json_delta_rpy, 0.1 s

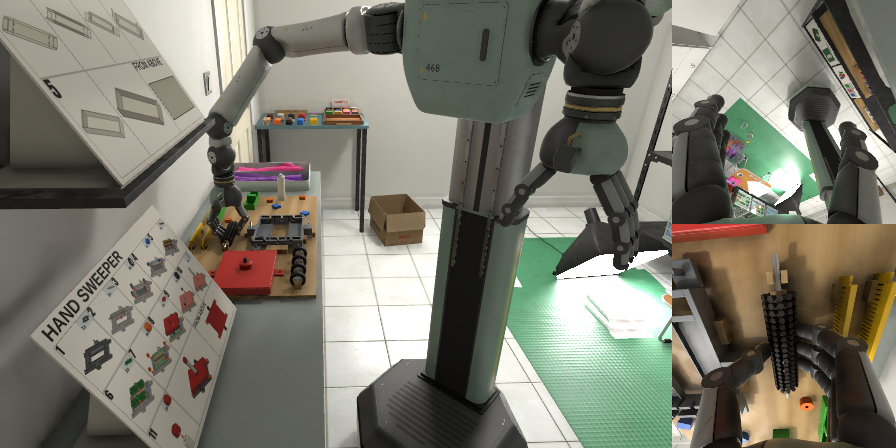R 390 -551 842, 0 0 -100, 72 -70 0, 27, tips 0 -23 144, 23 21 146, 0 21 146, -23 21 146. L 455 358 1159, 0 0 -100, 0 -100 0, 126, tips 0 76 145, 23 -74 147, 0 -74 147, -23 -74 147. Base. Camera 1032 502 1400, -66 -63 -41, -69 72 0

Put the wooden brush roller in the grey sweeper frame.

{"right": {"position": {"x": -0.4, "y": -0.1, "z": 5.9}, "grip": 0.09}, "left": {"position": {"x": 0.1, "y": -0.3, "z": 0.1}}}
